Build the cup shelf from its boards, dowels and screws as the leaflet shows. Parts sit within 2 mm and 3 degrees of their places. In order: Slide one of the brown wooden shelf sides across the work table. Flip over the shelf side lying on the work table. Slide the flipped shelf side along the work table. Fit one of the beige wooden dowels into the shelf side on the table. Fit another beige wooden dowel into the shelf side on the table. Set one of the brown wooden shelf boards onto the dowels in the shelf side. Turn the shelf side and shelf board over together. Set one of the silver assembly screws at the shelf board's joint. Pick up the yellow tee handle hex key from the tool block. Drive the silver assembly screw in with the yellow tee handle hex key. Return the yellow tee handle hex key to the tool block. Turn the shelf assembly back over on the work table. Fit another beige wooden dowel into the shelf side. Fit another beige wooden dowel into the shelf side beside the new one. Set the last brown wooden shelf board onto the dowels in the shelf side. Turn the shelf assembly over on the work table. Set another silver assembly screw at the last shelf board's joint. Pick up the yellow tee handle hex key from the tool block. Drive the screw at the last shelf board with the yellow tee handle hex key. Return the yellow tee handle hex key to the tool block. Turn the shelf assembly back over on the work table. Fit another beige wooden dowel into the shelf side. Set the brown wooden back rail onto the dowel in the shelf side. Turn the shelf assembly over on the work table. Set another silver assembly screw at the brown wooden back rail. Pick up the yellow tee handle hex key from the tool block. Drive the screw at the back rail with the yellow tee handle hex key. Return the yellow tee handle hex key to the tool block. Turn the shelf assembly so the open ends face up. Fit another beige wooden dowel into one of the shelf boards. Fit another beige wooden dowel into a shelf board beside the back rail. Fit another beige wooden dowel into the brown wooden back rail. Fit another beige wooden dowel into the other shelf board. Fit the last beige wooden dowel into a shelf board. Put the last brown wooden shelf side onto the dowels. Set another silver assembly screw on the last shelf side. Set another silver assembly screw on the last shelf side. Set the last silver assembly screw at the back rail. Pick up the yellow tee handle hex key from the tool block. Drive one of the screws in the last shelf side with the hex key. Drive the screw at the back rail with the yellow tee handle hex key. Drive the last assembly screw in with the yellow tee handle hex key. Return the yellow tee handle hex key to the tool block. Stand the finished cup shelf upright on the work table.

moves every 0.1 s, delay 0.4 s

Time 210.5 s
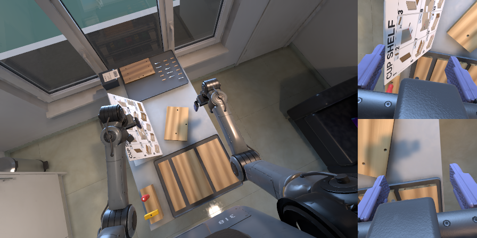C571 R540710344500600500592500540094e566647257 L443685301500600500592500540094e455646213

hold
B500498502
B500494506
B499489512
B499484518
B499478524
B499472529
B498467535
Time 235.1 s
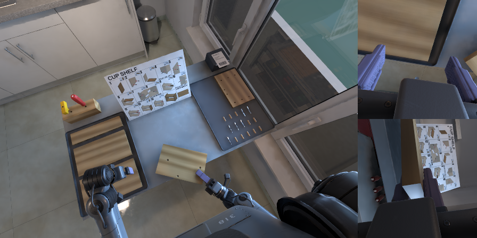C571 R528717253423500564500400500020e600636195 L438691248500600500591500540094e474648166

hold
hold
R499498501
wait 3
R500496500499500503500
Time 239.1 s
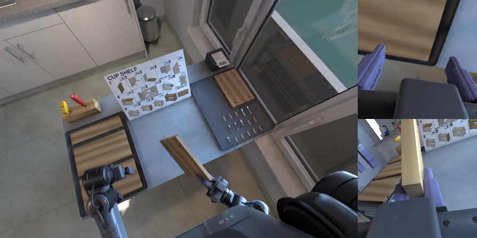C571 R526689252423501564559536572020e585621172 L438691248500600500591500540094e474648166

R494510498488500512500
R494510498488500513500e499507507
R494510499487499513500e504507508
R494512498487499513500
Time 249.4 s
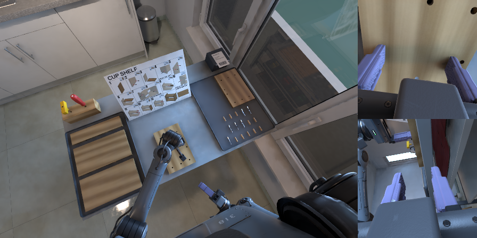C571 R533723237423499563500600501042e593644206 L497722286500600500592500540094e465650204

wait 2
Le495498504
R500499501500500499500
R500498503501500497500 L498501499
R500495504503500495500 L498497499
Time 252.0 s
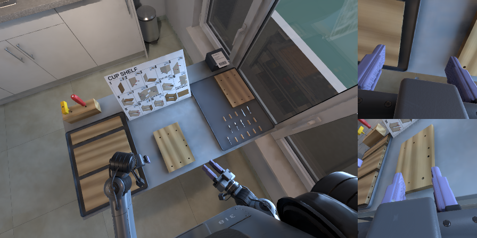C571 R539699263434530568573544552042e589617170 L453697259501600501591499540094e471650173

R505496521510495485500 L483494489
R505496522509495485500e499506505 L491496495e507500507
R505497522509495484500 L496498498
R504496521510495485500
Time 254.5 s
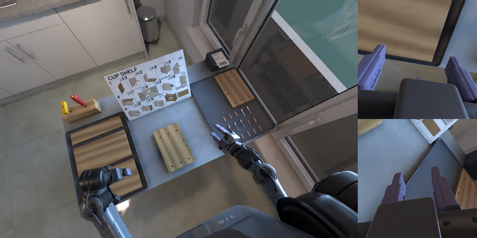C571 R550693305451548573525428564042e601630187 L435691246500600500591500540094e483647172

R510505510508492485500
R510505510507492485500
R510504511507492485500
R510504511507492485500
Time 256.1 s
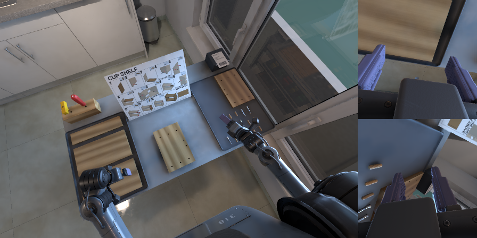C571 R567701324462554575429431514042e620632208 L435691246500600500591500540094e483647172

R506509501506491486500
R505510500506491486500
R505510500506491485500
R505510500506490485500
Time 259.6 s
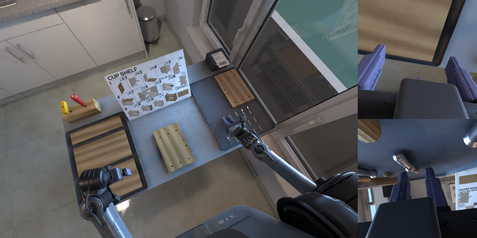C571 R575721330467558575409500459026e624634224 L435691246500600500591500540094e483647172

R501501500
R500502500
R500500500
hold
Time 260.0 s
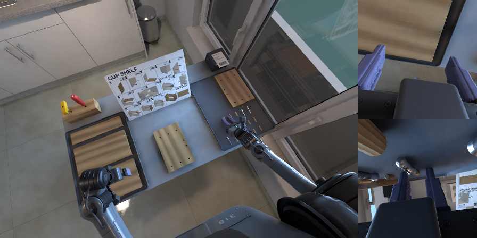C571 R575722330467557575409501459026e623634224 L435691246500600500591500540094e483647172

hold
hold
hold
hold
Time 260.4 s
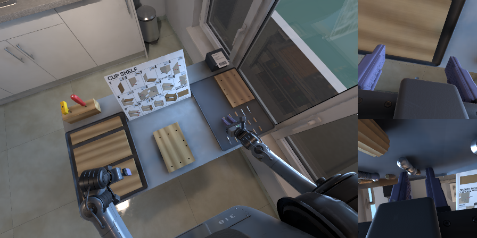C571 R575722330467557575409501459026e623634224 L435691246500600500591500540094e483647172

R500500500500500500494
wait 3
R500500499500500500494
R499500499500500500494
R499500500500500500494
R500500501500500500495
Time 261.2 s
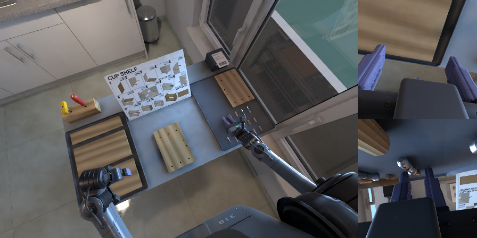C571 R575722330467557575409501459020e623634224 L435691246500600500591500540094e483647172

R500500501500500500496
R500500500500500500497
hold
hold
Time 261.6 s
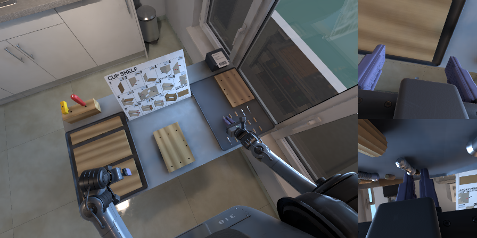C571 R575722330467557575409501459008e623634224 L435691246500600500591500540094e483647172

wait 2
R500499500
R500497500
R500495500
R500493500
R500492500
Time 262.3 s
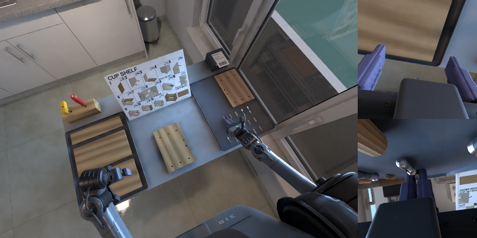C571 R575722330467557575409501459006e623634224 L435691246500600500591500540094e483647172

R500492500
R500494500
R500496500
hold
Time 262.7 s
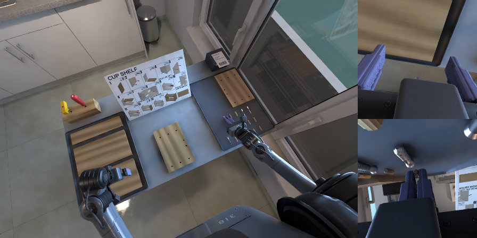C571 R575719330467557575409501459006e624633224 L435691246500600500591500540094e483647172

hold
hold
Re504498505
Re512493514
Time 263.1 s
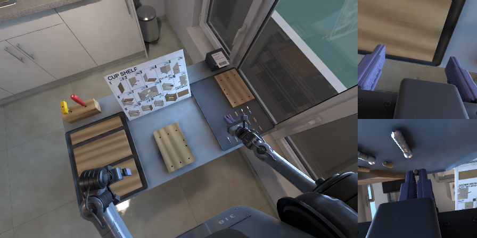C571 R575717329467557575409501459006e626632223 L435691246500600500591500540094e483647172

Re516489521
Re516488524
R500500500e514488525
Re512488525
Re510489525
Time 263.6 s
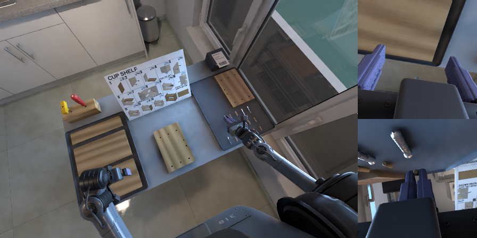C571 R575717330467557575409501459006e628630226 L435691246500600500591500540094e483647172

Re508490525
Re506490525
Re505490524
Re503491523
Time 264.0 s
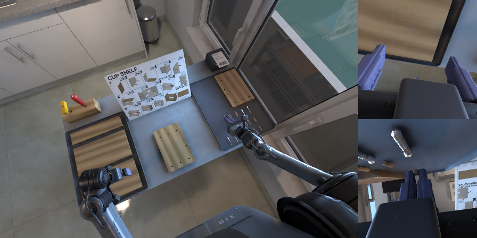C571 R575717330467557575409501459006e635625237 L435691246500600500591500540094e483647172

Re502492523
Re501493521
R499499499499501500500
R498497497497502501500
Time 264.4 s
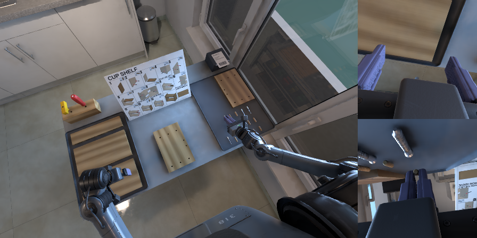C571 R575717330467557575409501459006e638620248 L435691246500600500591500540094e483647172

R495494494495503502500e504493504
R493491492493505503500
R490489490491507504500
R489488488489508504500
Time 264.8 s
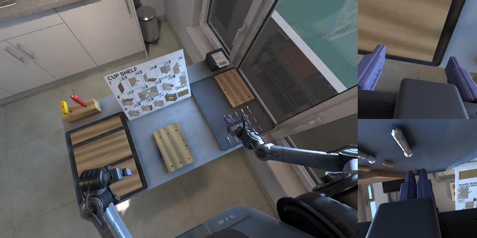C571 R575716330468557575408500460006e638617256 L435691246500600500591500540094e483647172

R488487486488509504500
R488486484487510505500
R485488483487510505500
R482491482487510505500
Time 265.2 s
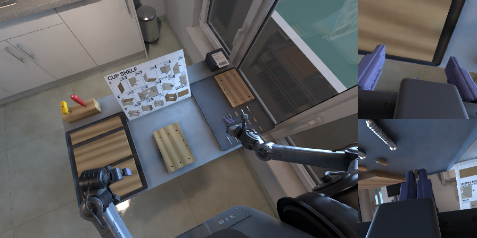C571 R572713326470564571406492468006e641614257 L435691246500600500591500540094e483647172

R478495480487510505500
R477497479487510505500
R476499479487510506500
R476500480486510506500
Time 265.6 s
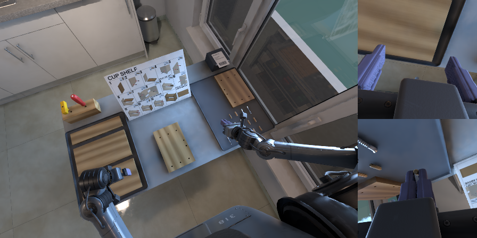C571 R566707319475575562403481485006e643609259 L435691246500600500591500540094e483647172

R477500479487509505500
R479500480488509504500
R477500479487509505500
R475500478486509505500
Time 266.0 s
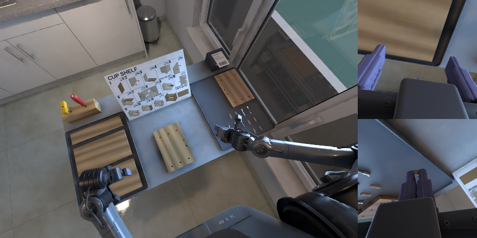C571 R556706310478584550404472505006e641612258 L435691246500600500591500540094e483647172

R475500477486510505500
R475501476486510505500
R475501476486510505500
R476500477487510505500
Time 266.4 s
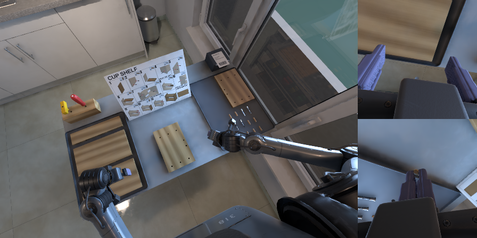C571 R546706300477591536409467525006e637619256 L435691246500600500591500540094e483647172

R475499478487510505500
R475499478486510505500
R475499479487510505500
R476499480487509505500
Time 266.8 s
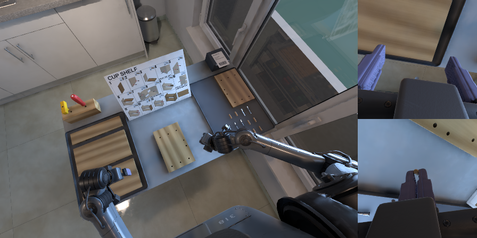C571 R535706290474595520417468545006e628629252 L435691246500600500591500540094e483647172

R476499479487509505500
R476499479487510505500
R476499479487510505500
R476499480487510505500
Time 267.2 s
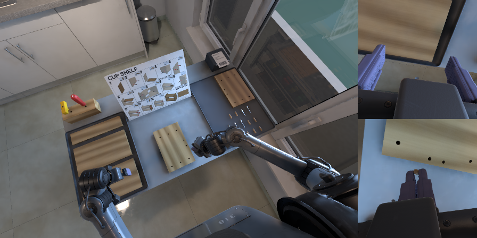C571 R524705280468595505428472563006e618638248 L435691246500600500591500540094e483647172

R477501482488509505500
R479504484489507504500e484507488
R482509487491506504500
R485512491493506503500
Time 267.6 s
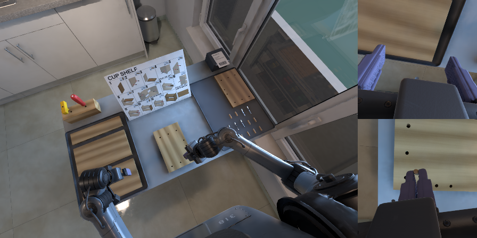C571 R513705271461592492440481578006e609643245 L435691246500600500591500540094e483647172

R488515493494505502500
R489515495495504502500
R491513497496503502500
R493511497497503502500
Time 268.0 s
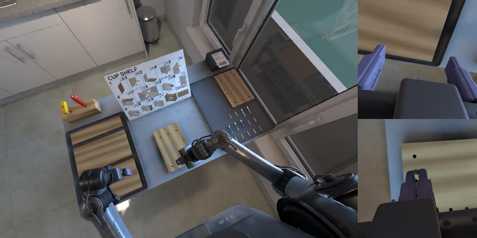C571 R503707264453587482451492587006e602646240 L435691246500600500591500540094e483647172

R496509497497502501500
R497506498498501501500
hold
hold
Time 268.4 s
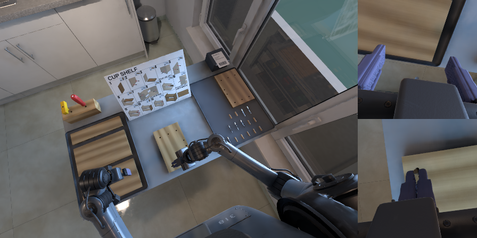C571 R498713261449583478457498590006e598648238 L435691246500600500591500540094e483647172

hold
R501501499
R501502499
R501502500500501499500
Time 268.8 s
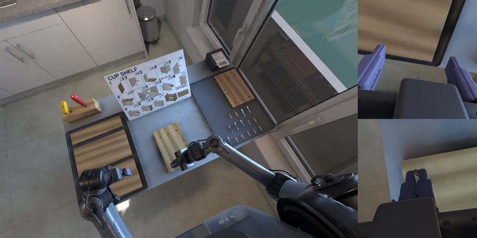C571 R497716261448582477459500591006e597648237 L435691246500600500591500540094e483647172

R500502501
R500503500
hold
R501502499
hold
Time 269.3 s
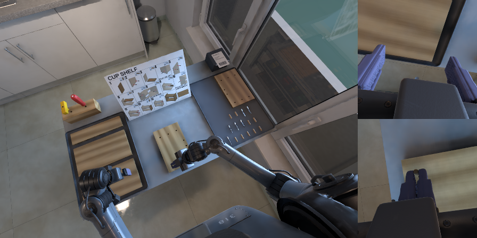C571 R497717260448582477460500592006e597648237 L435691246500600500591500540094e483647172

R500501500
hold
hold
hold
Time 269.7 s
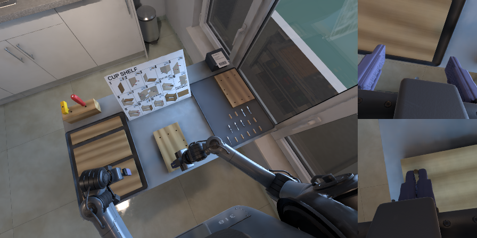C571 R497718260448582477460500592006e597648237 L435691246500600500591500540094e483647172

R500500500
R500501500
hold
R500501500
hold
R500501500
R500501500
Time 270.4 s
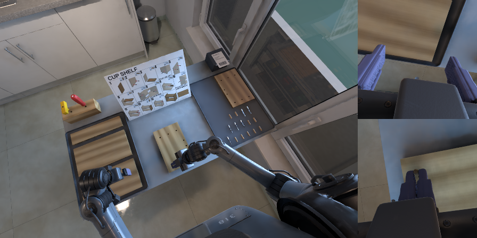C571 R497718260448582477460500592006e597648237 L435691246500600500591500540094e483647172

R500501500
R500501500
R500501500
R500501500
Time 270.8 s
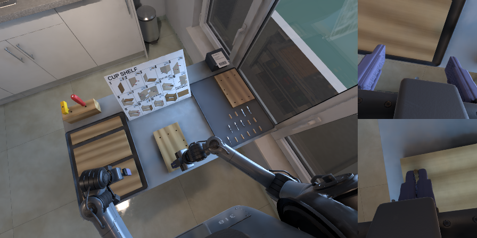C571 R497719260448582477460500592006e597648237 L435691246500600500591500540094e483647172

R500502500
hold
R500503499
hold
R500503500
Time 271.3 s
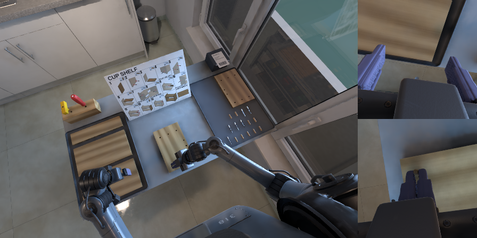C571 R497719260448582477460500592006e597648237 L435691246500600500591500540094e483647172

hold
hold
hold
hold
hold
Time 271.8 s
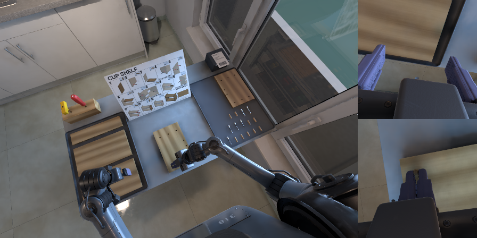C571 R497719260448582477460500592006e597648237 L435691246500600500591500540094e483647172

R500503500
hold
R500504500
hold
R500504500
hold
hold
R500500500500500500500
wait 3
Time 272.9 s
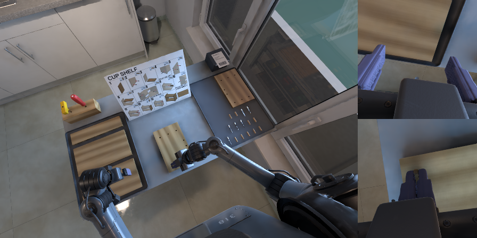C571 R497720260448582477460500592006e597648237 L435691246500600500591500540094e483647172

R500500500500500500510
hold
hold
hold
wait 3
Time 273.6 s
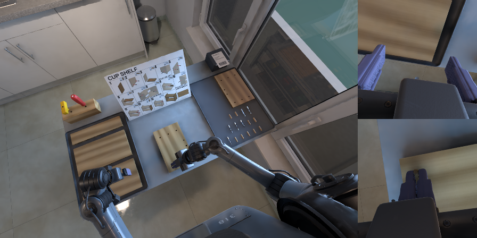C571 R497720260447582477460500591006e597648237 L435691246500600500591500540094e483647172

R500501500
R500503500500500499500
R498501499
R495500498
R492498497
R493497497
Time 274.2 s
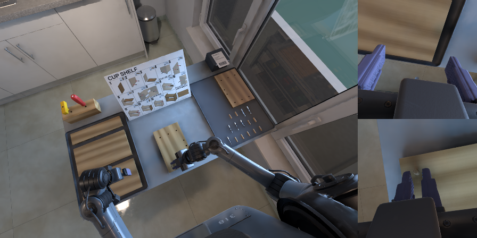C571 R497720260448582477460500592016e597648237 L435691246500600500591500540094e483647172

R494497497
R496497498
hold
hold
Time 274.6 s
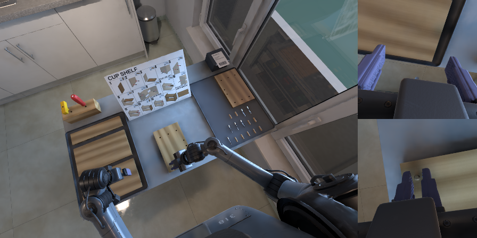C571 R495719259448582477460500592016e596648237 L435691246500600500591500540094e483647172

R500500499500500500484
hold
hold
hold
hold
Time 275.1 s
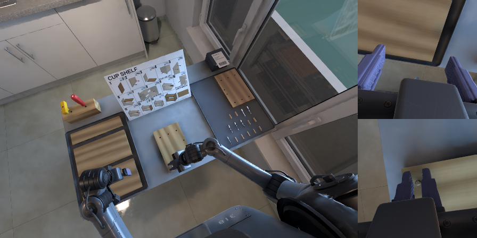C571 R494718259448582477460500592016e595649237 L435691246500600500591500540094e483647172

hold
hold
hold
R500502500
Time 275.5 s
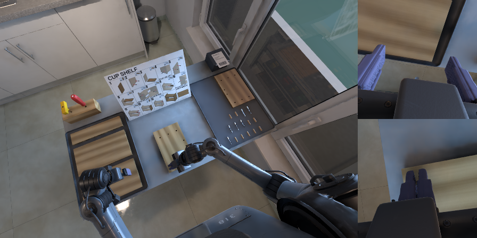C571 R494718259448582477460500592006e595649237 L435691246500600500591500540094e483647172

R500504500
R500507500
R500509500
R500509500
R500509500
R500509500
R500509500
R500510500
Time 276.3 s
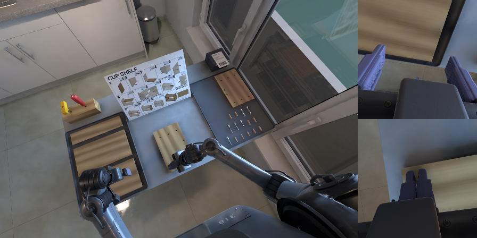C571 R494719259448582477460500591006e594649237 L435691246500600500591500540094e483647172

hold
hold
R500511500
hold
hold
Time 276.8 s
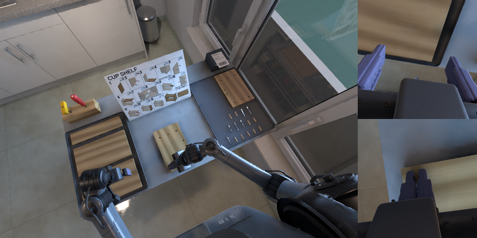C571 R494720259447582477459500591006e594649237 L435692246500600500591500540094e483647172

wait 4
R500503500500500499500
R500505500
R501503500501501499500
R501501500
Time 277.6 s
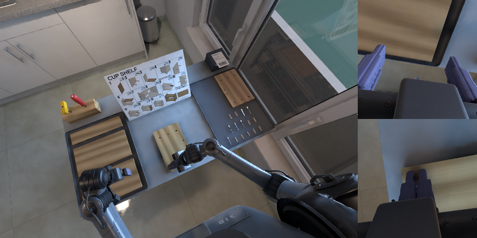C571 R494720259447582477459500591006e594649237 L435691246500600500591500540094e483647172

hold
hold
R501501500500500499514
R501501500500500499510
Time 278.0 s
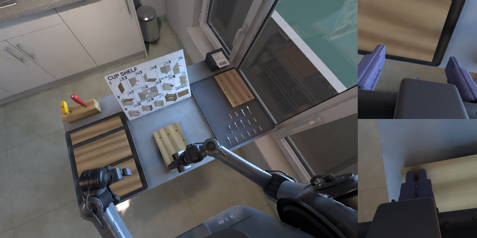C571 R494720259447582477460500592006e595649237 L435691246500600500591500541094e483647172

hold
hold
hold
hold
hold
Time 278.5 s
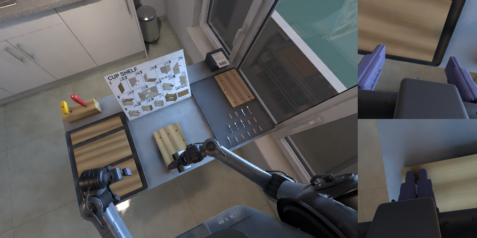C571 R494720259448582477460500592014e595649237 L435691246500600500591500540094e483647172

hold
R500500499
R500499499
R499498499
R499498500
R500498500
hold
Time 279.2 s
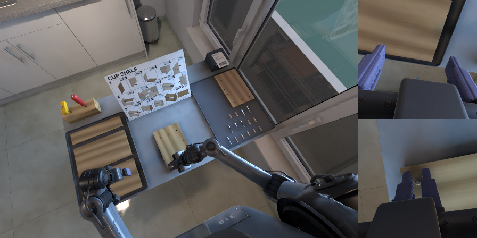C571 R494720259448582477460500592016e595649237 L435691246500600500591500540094e483647172

hold
hold
R499500500500500500484
hold
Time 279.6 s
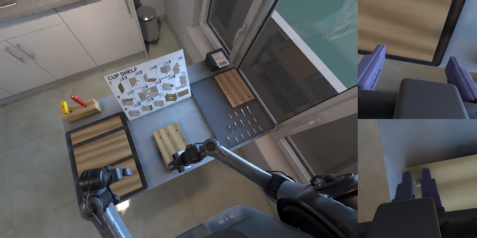C571 R494719258448582477460500592016e595649237 L435691246500600500591500540094e483647172

R500500500
hold
hold
hold
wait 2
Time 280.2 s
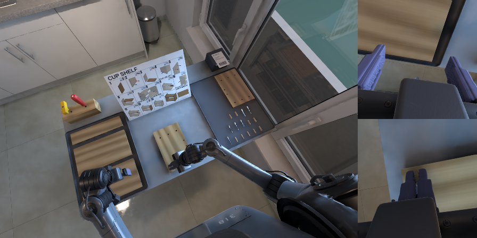C571 R494719258448582477460500592006e595649237 L435691246500600500591500540094e483647172

R500501500
R500504500
R500507500
R500510500
R501512500
hold
R501512500
hold
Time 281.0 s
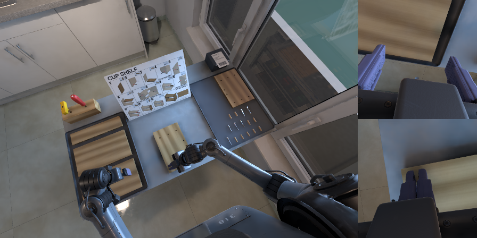C571 R494719258448582477460500592006e595649237 L435691246500600500591500540094e483647172

R501511500
R501512500
hold
hold
